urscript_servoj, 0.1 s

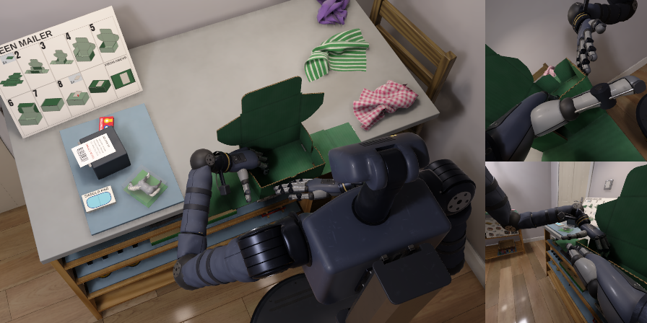R joints -19 13 -21 138 46 -74 -3, 255 16 843, -27 53 -81, 73 66 19, 29, tips 55 104 74, 27 143 97, 4 153 102, -17 142 101, -39 122 86. L joints 19 30 -24 101 82 -77 -58, 440 97 808, -2 -29 -96, -5 96 -29, 62, tips 123 -3 33, 21 -80 125, 3 -80 126, -13 -81 121, -33 -82 110. Torso joints 668. Base. Camera -342 435 2307, 48 -18 -86, -35 -94 0
servoj([-0.3235, 0.2231, -0.3742, 2.4007, 0.8034, -1.2841, -0.0482]) # right
rq_move(177) # right
set_thumb([0.055, 0.104, 0.074]) # right
set_index([0.027, 0.143, 0.097]) # right
set_middle([0.004, 0.153, 0.102]) # right
set_ring([-0.017, 0.142, 0.101]) # right
set_little([-0.039, 0.122, 0.086]) # right
servoj([0.3266, 0.5246, -0.4224, 1.7610, 1.4381, -1.3463, -1.0209]) # left
rq_move(89) # left
set_thumb([0.123, -0.003, 0.033]) # left
set_index([0.021, -0.080, 0.125]) # left
set_middle([0.003, -0.080, 0.126]) # left
set_ring([-0.013, -0.081, 0.121]) # left
set_little([-0.033, -0.082, 0.110]) # left
set_torso([0.668])
set_base([0.000, 0.000, 0.0000])

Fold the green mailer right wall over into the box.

servoj([-0.3098, 0.2141, -0.3824, 2.3868, 0.7970, -1.2826, -0.0486]) # right
set_thumb([0.056, 0.104, 0.074]) # right
set_ring([-0.018, 0.147, 0.093]) # right
set_little([-0.040, 0.123, 0.084]) # right
servoj([0.3382, 0.5127, -0.4444, 1.7093, 1.4264, -1.3622, -1.0179]) # left
rq_move(91) # left
set_thumb([0.122, -0.001, 0.031]) # left
set_middle([0.004, -0.079, 0.127]) # left
set_torso([0.667])
